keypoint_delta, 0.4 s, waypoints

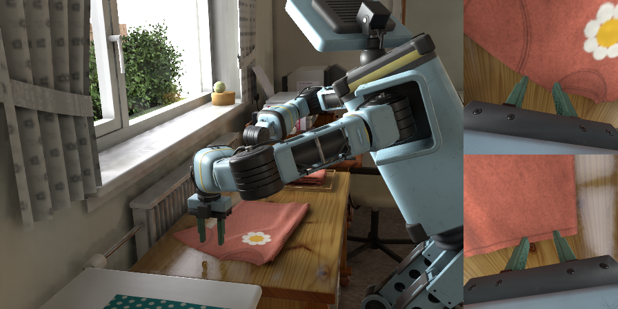R 71 545 1551, 0 100 0, -93 1 37, 45. L -80 544 1193, 0 100 1, 92 0 -39, 45. Base. Camera 586, -1 25 97, 100 5 0

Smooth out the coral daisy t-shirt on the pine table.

R499526500500500500500499500 L499528501499500499499499499 B500500500
